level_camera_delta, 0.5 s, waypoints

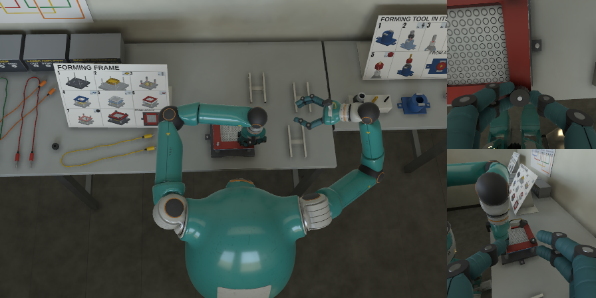R 328 1463 647, -87 45 20, 20 -4 98, 40, tips 0 -29 146, 12 28 146, -12 28 146. L 176 1680 611, 0 100 -2, 100 0 -8, 18, tips 0 18 145, 12 -17 146, -12 -18 146. Base. Camera 1784, 4 94 33, 100 -4 0

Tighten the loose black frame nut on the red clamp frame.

R500500500500500500499t500500500i500499500m500500499 L497500498500637499486t500488496i500509497m500509497 B500500500
